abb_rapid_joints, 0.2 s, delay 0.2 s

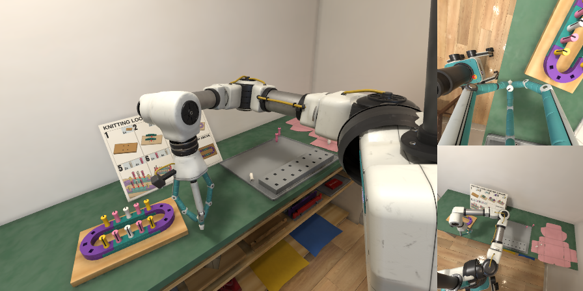R joints 104 28 -82 112 -84 98 -53, 432 -4 876, 0 0 -100, 74 -67 0, 7, tips 0 -10 199, 9 5 199, -9 5 198. Torso joints 206. Base. Camera 159 288 1271, 48 -76 -44, -87 -49 -11
MoveAbsJ [104.5,28.0,-82.1,112.2,-83.7,97.8,-53.2], vmax, fine, tool0;
g_MoveTo 7.4;
Set_thumb [0.0,-10.3,198.7];
Set_index [8.6,5.1,198.5];
Set_middle [-8.7,5.1,198.5];
Set_torso [205.8];
Set_base [0.0,0.0,0.0];

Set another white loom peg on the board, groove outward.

MoveAbsJ [109.7,17.1,-83.3,91.2,-81.4,99.9,-30.2], vmax, fine, tool0;
g_MoveTo 0.0;
Set_thumb [0.0,-2.8,196.5];
Set_index [-1.3,-0.5,194.5];
Set_middle [0.3,-0.3,194.5];
Set_base [0.0,-0.1,0.0];
